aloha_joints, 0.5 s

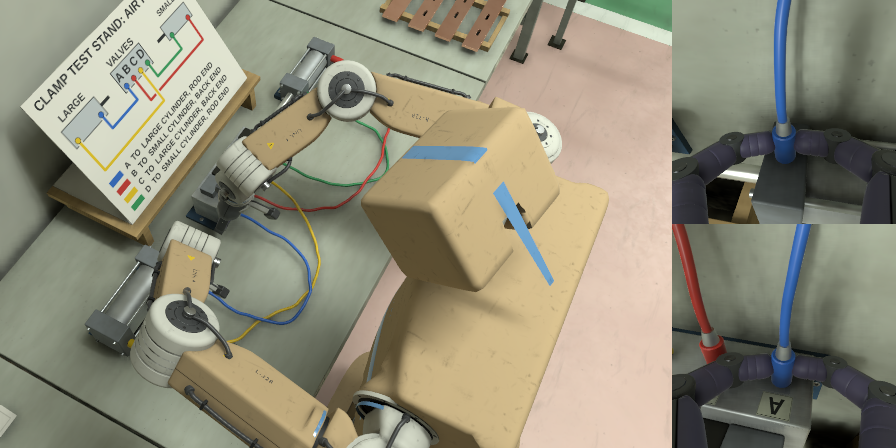R joints 103 -7 -124 68 -66 3 73, 515 -119 31, 31 -16 -94, -1 98 -17, 10, tips 0 -14 129, 0 12 130. L joints 105 -1 -126 77 -44 5 84, 515 54 31, 32 -16 -93, -1 98 -18, 10, tips 0 14 129, 0 -13 130. Torso joints 490. Base. Camera -9 460 1254, 23 -46 -86, -89 -46 1
[1.838, -0.013, -2.203, 1.336, -0.775, 0.081, 1.471, 0.08, 0.000, 0.014, 0.129, 0.000, -0.013, 0.130, 1.797, -0.115, -2.160, 1.182, -1.149, 0.060, 1.281, 0.08, 0.000, -0.014, 0.129, 0.000, 0.012, 0.130, 0.490, 0.000, 0.000, 0.000]

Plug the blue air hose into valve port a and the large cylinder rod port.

[1.863, -0.004, -2.188, 1.359, -0.793, 0.088, 1.481, 0.22, 0.000, 0.023, 0.129, 0.000, -0.022, 0.130, 1.823, -0.106, -2.143, 1.203, -1.169, 0.070, 1.285, 0.18, 0.000, -0.020, 0.130, 0.000, 0.020, 0.130, 0.490, 0.000, 0.000, 0.000]
